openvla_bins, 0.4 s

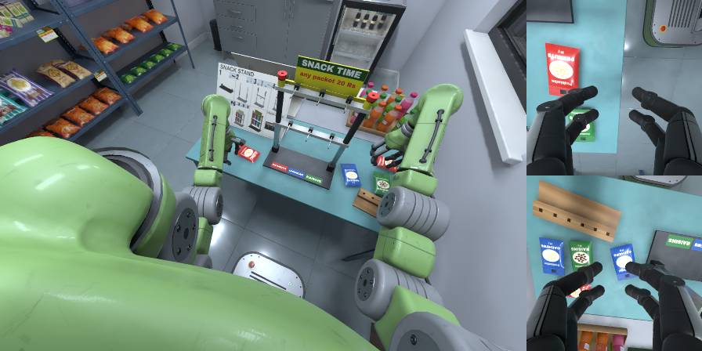R 449 -56 664, -1 51 86, -97 -20 11, 30, tips 19 -23 147, 18 23 146, -18 23 146, -18 -22 147. L -150 -85 772, 0 51 86, -40 79 -47, 45, tips 18 31 146, 18 -30 146, -18 -30 146, -18 30 146. Base. Camera 743, 0 -51 -86

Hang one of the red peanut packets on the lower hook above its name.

128 137 144 128 128 128 61 128 128 128 128 128 128 128 128 128 128 128 128 128 128 128 128 128 128 91 128 128 128 128 128 128 128 128 128 128 128 128 128 128 128
